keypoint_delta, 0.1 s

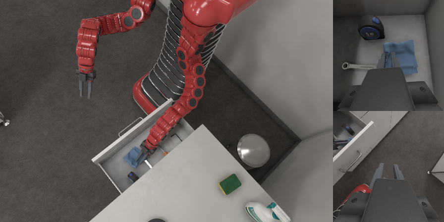R -294 1118 488, -13 83 -55, -97 0 24, 29. L -28 1378 210, -42 75 -51, -75 2 66, 15. Camera 1395, 9 93 35, 100 -9 0

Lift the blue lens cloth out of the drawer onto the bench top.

R500500500 L497501503504501497497501502
